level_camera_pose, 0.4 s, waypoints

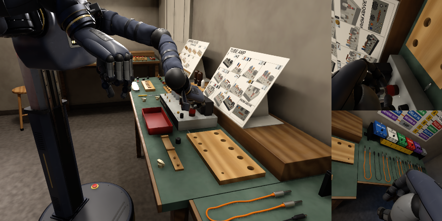R -107 139 441, 0 100 0, 96 0 -29, 6, tips 15 32 124, 15 62 125, 6 43 74, -10 40 66, -21 39 60. L 106 335 825, -16 80 58, -97 0 -26, 7, tips 17 -31 107, 18 -63 108, 6 -43 74, -10 -40 66, -22 -39 60. Base. Camera 450, 0 38 92, 100 0 0
R473535360500600500596500471006t500500500i500500500m500500500r500500500l500500500 L526584456484580558403500474007t500500500i500500500m500500500r500500500l500500500 B500500500

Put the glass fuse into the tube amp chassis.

L526613455484580557403500474007m500499500
